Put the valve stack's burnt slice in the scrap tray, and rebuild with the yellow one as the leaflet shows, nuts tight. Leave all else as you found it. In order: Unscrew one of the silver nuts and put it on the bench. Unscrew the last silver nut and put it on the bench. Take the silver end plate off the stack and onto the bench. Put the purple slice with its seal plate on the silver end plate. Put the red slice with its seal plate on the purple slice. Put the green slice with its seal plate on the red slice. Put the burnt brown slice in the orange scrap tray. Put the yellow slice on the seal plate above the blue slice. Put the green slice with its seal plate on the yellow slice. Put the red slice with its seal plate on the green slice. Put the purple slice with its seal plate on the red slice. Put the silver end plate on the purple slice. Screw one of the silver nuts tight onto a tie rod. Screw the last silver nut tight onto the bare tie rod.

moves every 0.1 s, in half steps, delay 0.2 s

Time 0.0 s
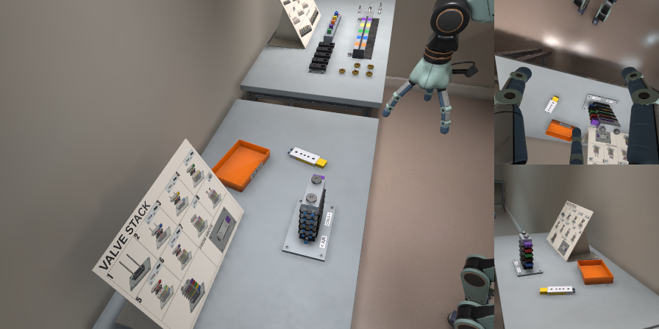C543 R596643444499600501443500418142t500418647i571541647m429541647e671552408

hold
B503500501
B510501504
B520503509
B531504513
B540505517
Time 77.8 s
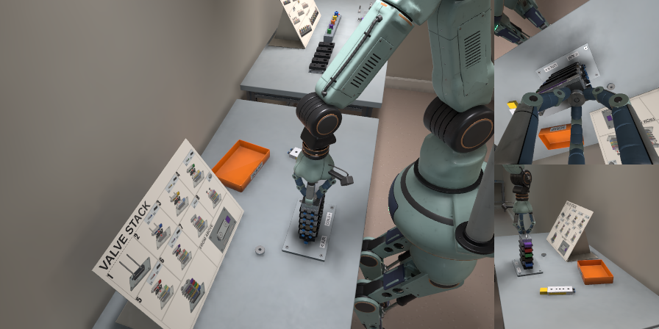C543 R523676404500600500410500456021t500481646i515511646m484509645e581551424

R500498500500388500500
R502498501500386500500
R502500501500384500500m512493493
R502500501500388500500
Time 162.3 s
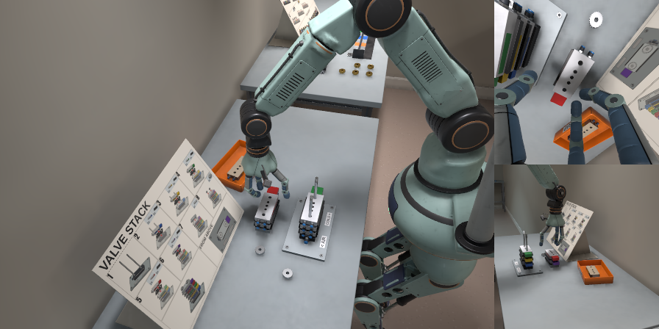C543 R490693427501600500405501532051t500427646i512507646m488506646e550570429

hold
hold
hold
hold
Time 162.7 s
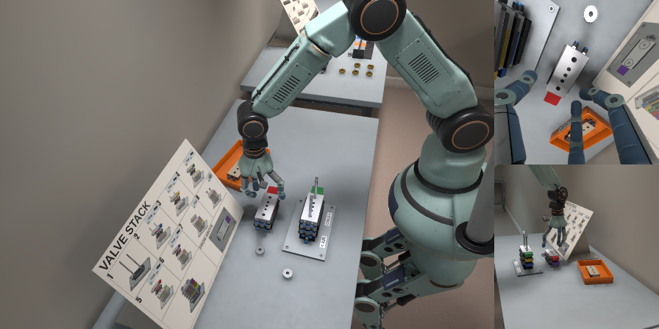C543 R488693427500600500405500532051t500427646i512507646m488506646e550570429

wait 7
R500514500
R500528500
R500546500
R500554500498500499500
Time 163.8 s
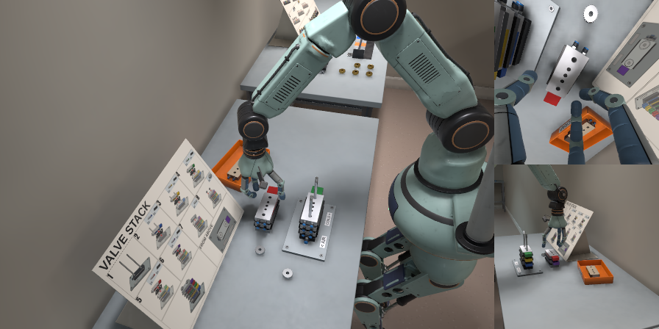C543 R488695427500600500405499532051t500427646i512507646m488506646e549571429

R499548502
R497536501
R500526500
R501520498
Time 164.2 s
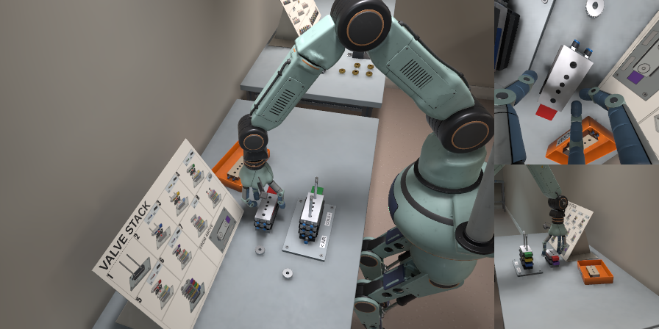C543 R488705427500600500405500532051t500427646i512507646m488506646e543577429

R501510498
hold
R502500501
hold
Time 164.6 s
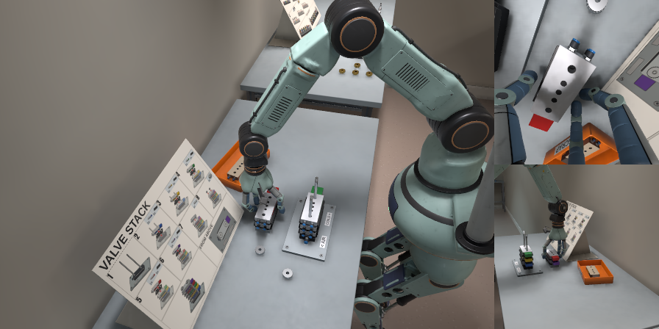C543 R488709427500600500405500532051t500427646i512507646m488506646e542578429

hold
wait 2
Rt500516500i496498500m504498500
R500500500502498501500
Rt500514500m504498500
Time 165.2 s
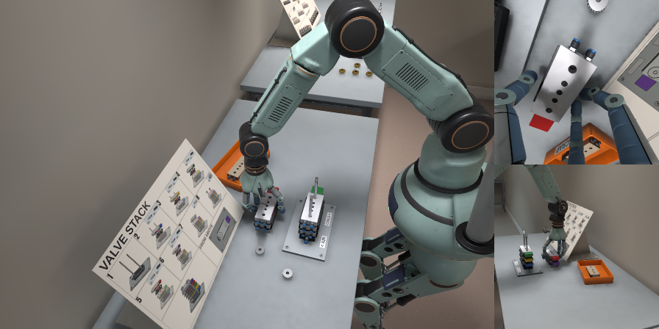C543 R488709427500600500405500532048t500431647i511506646m488506646e542578429

Rt500503500i501500500m504498500
R503500499t500509500i494496496m506496496
Rt500521499i482489488m517489488
Rt500531496i473483478m526483477
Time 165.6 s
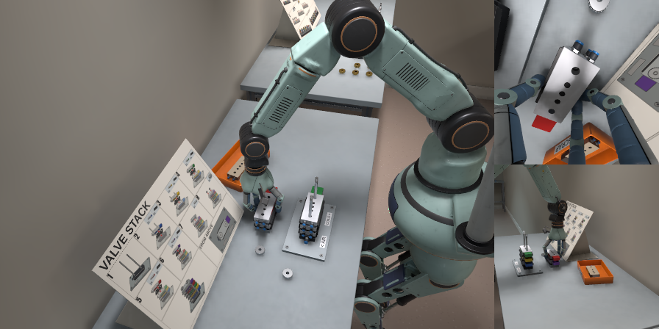C543 R489709427500600500405499531039t500440646i509506646m492506647e542578429

R502500501t500533495i474482477m526481476
Ri476482478
hold
Ri476482479
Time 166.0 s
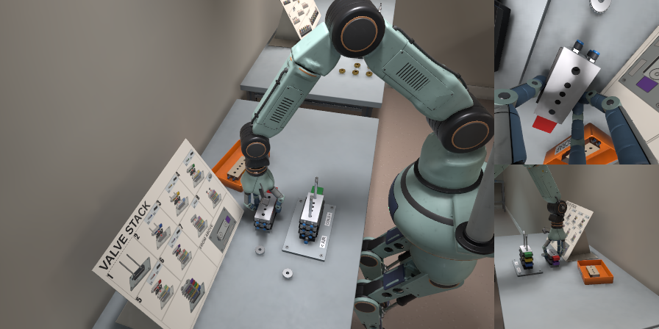C543 R489709427500600500405499531033t500442646i505506644m494506645e542578429

hold
hold
Ri477482479m524481477
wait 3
R501490498
R501478498i478481480m524480478
R503460499
R504444499499500497500
R515426495
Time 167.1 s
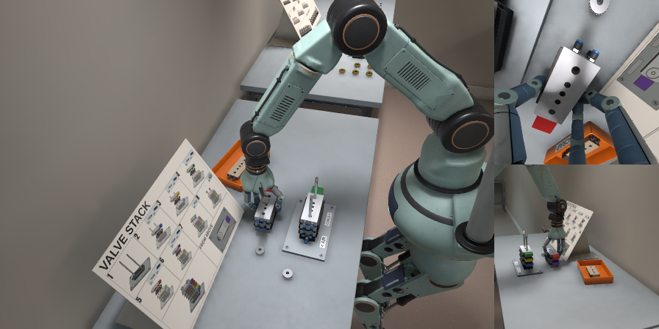C543 R489706427499600501405499531033t500442646i505505644m495505645e545575428

R529414491499502497500
R548412485499502496500
R562418480500502494500m523480478
R568422477498502493500
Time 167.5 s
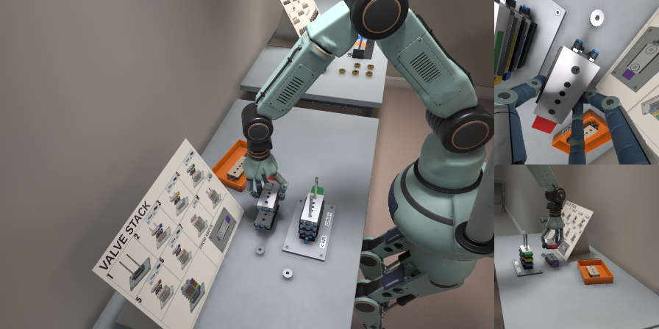C543 R494689425500600500405500532033t500442646i505505644m495505645e557564428

R568424477
R565428479498502495500
R562432480498502493500
R555452483498502493500i479481481m522480479
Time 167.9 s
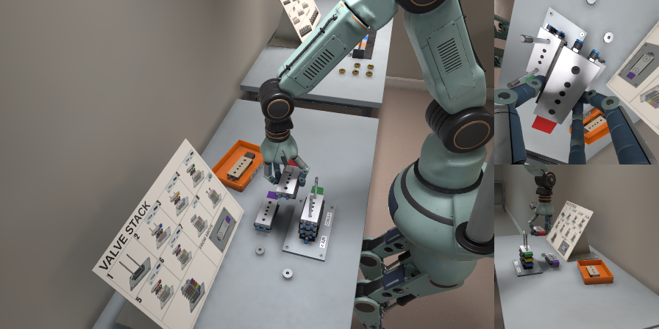C543 R508673420503600499406503533033t500442646i505505644m495505645e574554427

R543476486
R529508491499500496500
R517530495
R508534496
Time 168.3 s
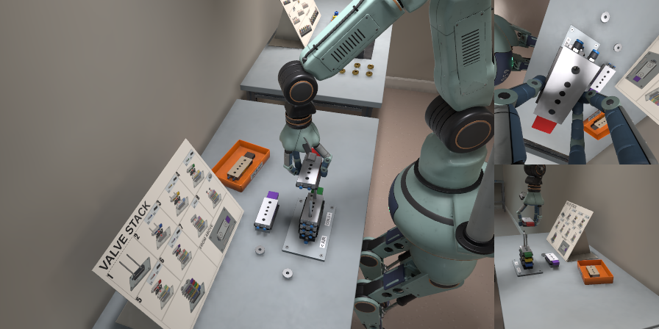C543 R519665417506600498406506534033t500442646i505505645m495505645e583551427

R503526499
R502514501
hold
hold
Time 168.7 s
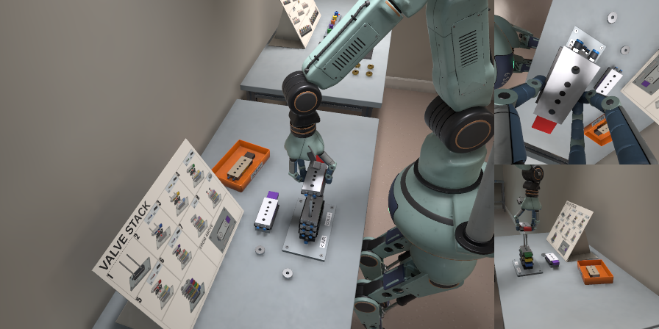C543 R521671416507600498406508534033t500442646i505505645m495505645e580552427

R498500499498502499500i480481482m521480480
R498502499
R499506502496502501500
R499510502
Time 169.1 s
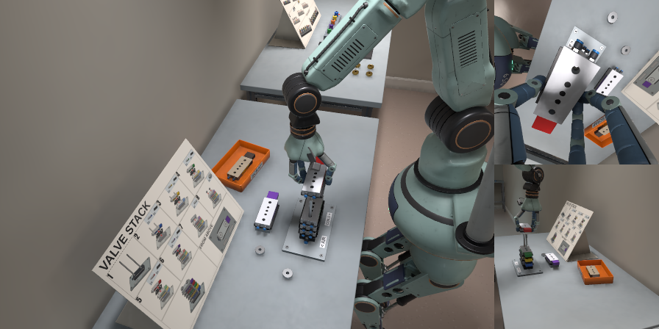C543 R520672416507600497406508534033t500442646i505505645m495505645e580552427

R499510502497502501500
R500510500
R500510500
R500510500i481481482m520479480
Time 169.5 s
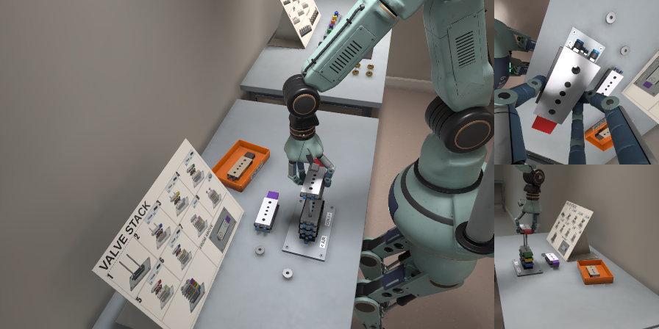C543 R520674417507600495407508535033t500442646i505505645m495505645e579552427

R500508500
R500508500
R500510500
R500510500
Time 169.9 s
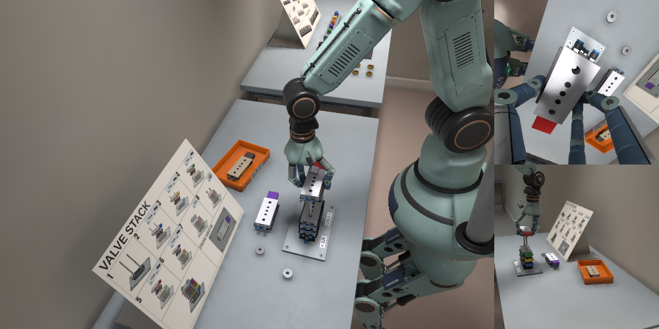C543 R520676417507600495407508535033t500442646i505505645m494505645e577553427

R498510499
R498510499i482481483m519479481
R498510499
R500510500
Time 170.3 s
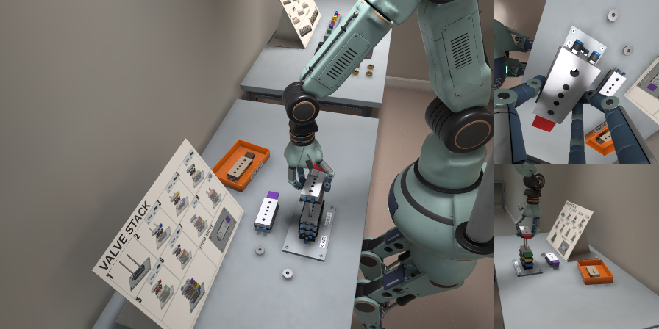C543 R520679417507600495407508535033t500441646i505505645m494505645e575554427

R500498500
hold
Ri483482484m519480482
hold
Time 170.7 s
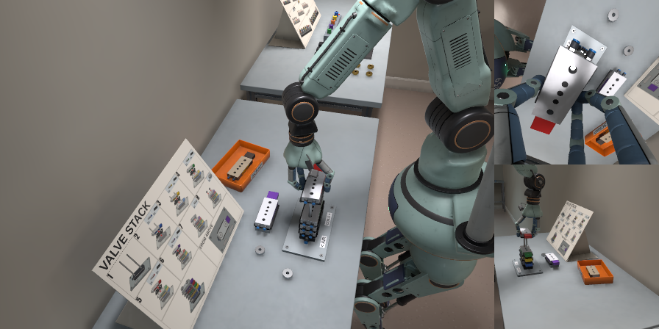C543 R520678417507600495407508535033t500441646i505504644m494504645e575554427

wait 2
R500498500
R498496499
R498494499t500533495i484482485m518480482
R498498499
R498502499
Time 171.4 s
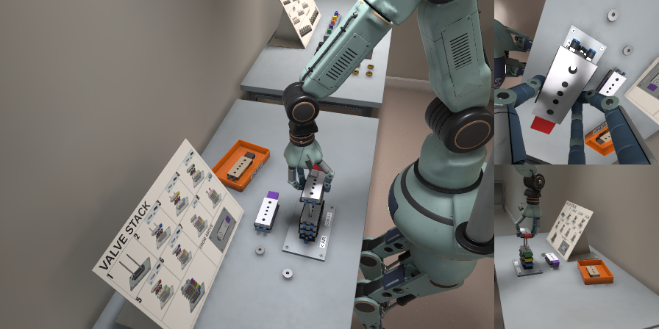C543 R520678417507600495407508535033t500441646i505504644m494504645e576553427

R498508499
R500510500
R500500500
hold
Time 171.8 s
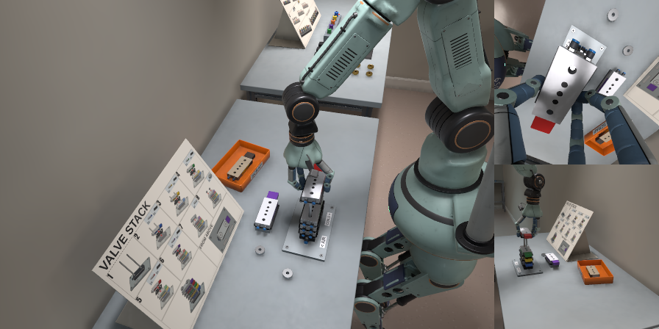C543 R520679417507600495407508535033t500440646i505504644m494504645e575554427

hold
Ri485482486m517480483
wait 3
R499498497
R499494497
hold
R499498497
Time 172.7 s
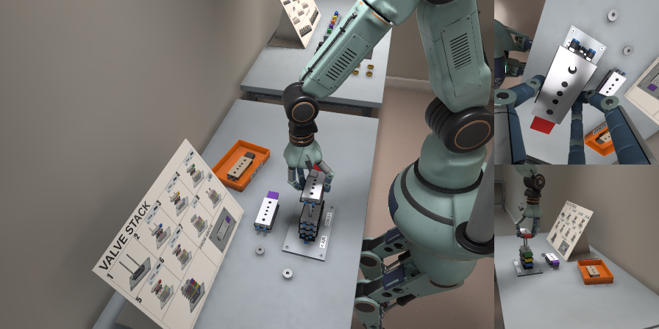C543 R520678417507600495407508535033t500440646i505504645m494504645e575554427

R499502497
R499506497t500533495i486482486m516479483
R499510497
R499512497
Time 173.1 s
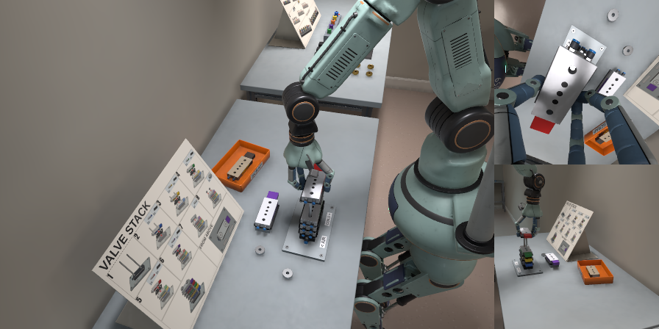C543 R520679417507600495407508535033t500440646i505504644m494504645e575554427

R501498498i487482488m516480484
hold
hold
hold
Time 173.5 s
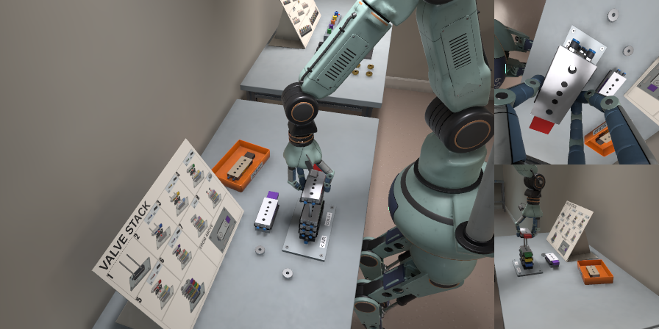C543 R520678417507600495407508535033t500440645i505503645m494503645e575554427

hold
hold
R499498497
R497496497
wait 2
R497502497
R497506497t500533496i488481487
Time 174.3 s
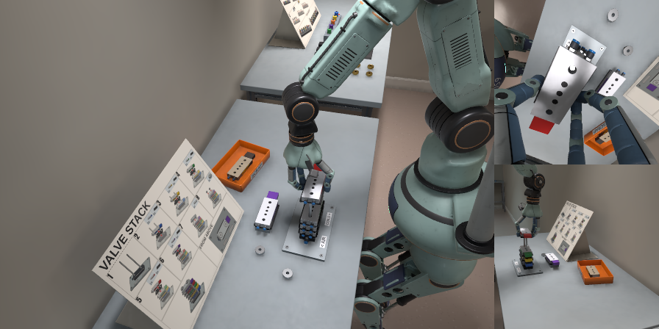C543 R520678417507600495407508535033t500440645i505503645m493503645e575554427

R499508497
R498500499500500500500
R499498497i489482488m516480484
hold
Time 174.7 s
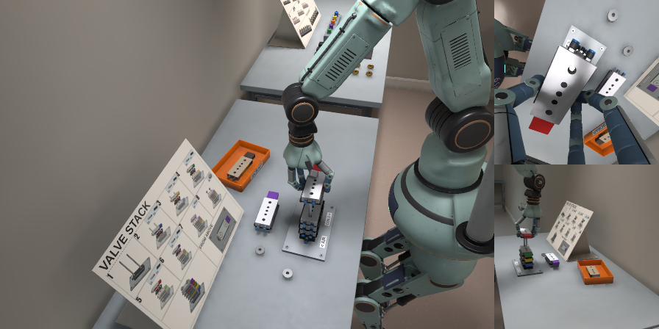C543 R520678417507600495406508534033t500440645i505503645m493503645e575554427

R499500497500502500500
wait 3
R499498497
R499494497
hold
R497498497
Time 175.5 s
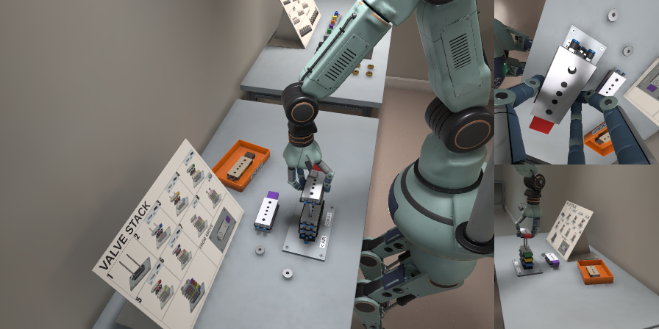C543 R520678417507600495407508535033t500440645i505503645m493503645e575554427

R497504497
R499506497
R499510497
R499512497
